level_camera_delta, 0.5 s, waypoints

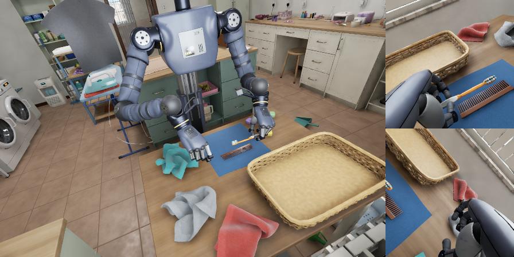R -45 492 479, 0 100 0, 63 0 -78, 25, tips 17 19 107, 16 74 107, 6 44 74, -10 40 66, -21 39 60. L 183 532 594, -32 94 -10, -30 0 95, 0, tips 18 -35 107, 19 -55 108, 6 -45 63, -10 -43 56, -22 -42 51. Base. Camera 584, -9 59 80, 99 15 0

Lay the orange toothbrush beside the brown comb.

R498500500500499500501i500501501m500500500r500500499l500500500 L450525485500501500500t501490495i502509495m500501501r500500500l501500500
